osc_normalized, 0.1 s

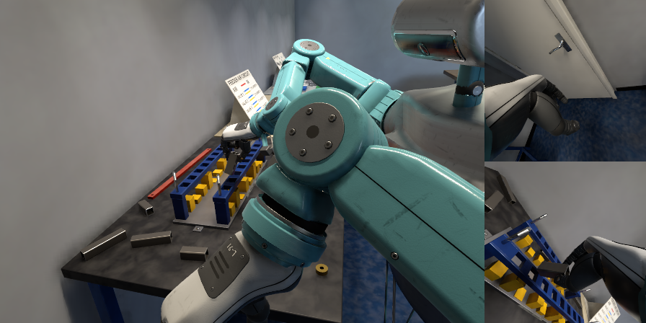R 496 -334 168, 12 -45 -88, 87 -37 31, 9, tips 15 31 124, 15 65 125, 6 45 64. L 519 305 223, 0 0 -100, -93 -36 0, 28, tips 15 -17 124, 15 -76 125, 6 -43 75. Base. Camera 484 491 502, -1 -92 -39, -100 5 -8

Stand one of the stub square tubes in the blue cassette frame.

[0.001, -0.002, -0.004, -0.001, -0.006, 0.001, 1.00, 0.000, 0.000, 0.000, 0.000, 0.000, 0.000, 0.000, 0.000, 0.000, 0.000, 0.000, 0.000, 0.000, 0.000, 0.000, 0.43, 0.000, 0.000, 0.000, 0.000, 0.000, 0.000, 0.000, 0.000, 0.000, 0.000, 0.000, 0.000]
